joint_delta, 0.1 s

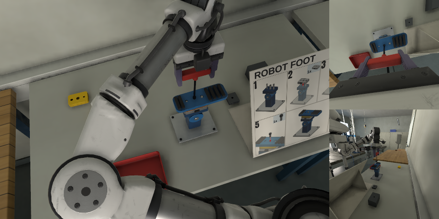R joints -50 113 70 114 -118 -97 -50, 630 -94 275, 0 0 -100, -34 -94 0, 75. Torso joints 605. Base. Camera 330 163 785, 45 -23 -86, -57 -82 -8

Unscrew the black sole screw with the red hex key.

R497507507503496510217490 B500500500
